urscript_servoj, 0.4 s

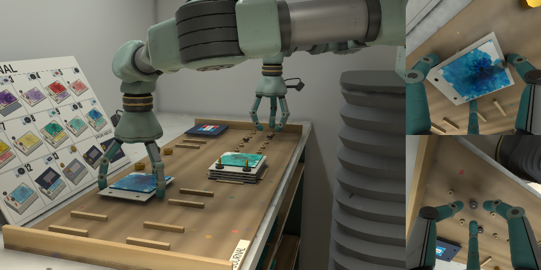R joints 70 65 -78 117 -135 107 108, 414 -334 52, 0 0 -100, -1 100 0, 42, tips 0 -29 147, 25 14 147, -25 15 147. L joints 84 25 -98 72 -121 94 -73, 592 172 25, 0 2 -100, -4 -100 -2, 130, tips 0 73 147, 64 -37 147, -63 -37 147. Torso joints 336. Base. Camera 201 937 325, 31 -92 -23, -95 -32 0
servoj([1.2184, 1.1276, -1.3582, 2.0468, -2.3499, 1.8683, 1.8764]) # right
rq_move(180) # right
set_thumb([0.000, -0.029, 0.147]) # right
set_index([0.025, 0.014, 0.147]) # right
set_middle([-0.025, 0.015, 0.147]) # right
servoj([1.4712, 0.4438, -1.7186, 1.2561, -2.1082, 1.6462, -1.2795]) # left
rq_move(21) # left
set_thumb([0.000, 0.073, 0.147]) # left
set_index([0.064, -0.037, 0.147]) # left
set_middle([-0.063, -0.037, 0.147]) # left
set_torso([0.336])
set_base([0.000, 0.000, 0.0000])

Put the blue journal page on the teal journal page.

set_index([0.024, 0.015, 0.146]) # right
servoj([1.4690, 0.4432, -1.7184, 1.2556, -2.1097, 1.6426, -1.2780]) # left
rq_move(60) # left
set_thumb([0.000, 0.061, 0.147]) # left
set_index([0.054, -0.031, 0.147]) # left
set_middle([-0.054, -0.031, 0.147]) # left
